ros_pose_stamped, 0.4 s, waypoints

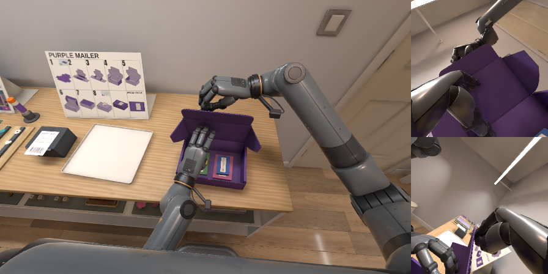R 498 35 1111, -4 64 -76, -5 76 65, 0, tips 15 45 122, 24 51 124, 6 50 124, -13 52 121. L 461 25 964, 85 -25 -47, -45 13 -88, 96, tips 17 13 122, 29 -104 124, 6 -107 125, -18 -107 121. Base. Camera 123 6 1479, 59 5 -81, 8 -100 0
right_pose: {position: {x: 0.4983, y: 0.0352, z: 1.1113}, orientation: {x: 0.028, y: -0.939, z: -0.343, w: 0.011}}
right_gripper: {position: 0.0000}
right_thumb: {thumb_x: 0.0154, thumb_y: 0.0446, thumb_z: 0.1217}
right_index: {index_x: 0.0238, index_y: 0.0508, index_z: 0.1242}
right_middle: {middle_x: 0.0056, middle_y: 0.0501, middle_z: 0.1239}
right_ring: {ring_x: -0.0130, ring_y: 0.0520, ring_z: 0.1212}
left_pose: {position: {x: 0.4613, y: 0.0253, z: 0.9643}, orientation: {x: -0.513, y: 0.687, z: -0.413, w: 0.308}}
left_gripper: {position: 0.0960}
left_thumb: {thumb_x: 0.0167, thumb_y: 0.0126, thumb_z: 0.1217}
left_index: {index_x: 0.0289, index_y: -0.1044, index_z: 0.1240}
left_middle: {middle_x: 0.0056, middle_y: -0.1072, middle_z: 0.1247}
left_ring: {ring_x: -0.0180, ring_y: -0.1070, ring_z: 0.1211}
base: {forward: 0.0000, left: 0.0000, turn_left: 0.000}

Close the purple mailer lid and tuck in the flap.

right_pose: {position: {x: 0.4880, y: 0.0343, z: 1.1063}, orientation: {x: 0.029, y: -0.939, z: -0.343, w: 0.011}}
right_thumb: {thumb_x: 0.0206, thumb_y: 0.0701, thumb_z: 0.1087}
right_index: {index_x: 0.0228, index_y: 0.0329, index_z: 0.1154}
right_middle: {middle_x: 0.0056, middle_y: 0.0419, middle_z: 0.1192}
right_ring: {ring_x: -0.0126, ring_y: 0.0520, ring_z: 0.1212}
left_pose: {position: {x: 0.4623, y: 0.0253, z: 0.9633}, orientation: {x: -0.511, y: 0.684, z: -0.417, w: 0.311}}
left_thumb: {thumb_x: 0.0169, thumb_y: 0.0134, thumb_z: 0.1217}
left_index: {index_x: 0.0293, index_y: -0.1069, index_z: 0.1226}
left_middle: {middle_x: 0.0056, middle_y: -0.1074, middle_z: 0.1247}
left_ring: {ring_x: -0.0180, ring_y: -0.1080, ring_z: 0.1201}
